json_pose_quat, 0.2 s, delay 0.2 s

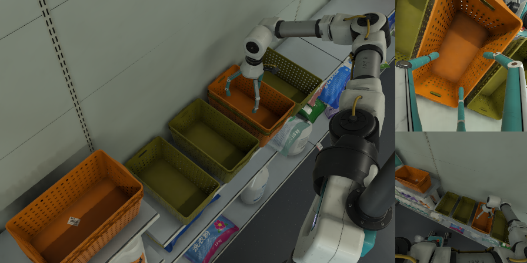R 362 -605 167, 0 0 -100, 33 94 0, 127, tips 0 -70 200, 60 35 200, -61 35 200. Base. Camera 162 447 1443, 20 -53 -82, -92 -39 2
{"arm": {"position": [0.362, -0.605, 0.167], "rotation": [0.002, -0.167, -0.986, -0.002], "gripper": 0.127, "thumb": [0.000, -0.070, 0.200], "index": [0.060, 0.035, 0.200], "middle": [-0.061, 0.035, 0.200]}, "base": [0.000, 0.000, 0.000]}

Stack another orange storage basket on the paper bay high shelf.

{"arm": {"position": [0.361, -0.607, 0.092], "rotation": [-0.001, -0.166, -0.986, 0.000], "index": [0.060, 0.034, 0.199]}}
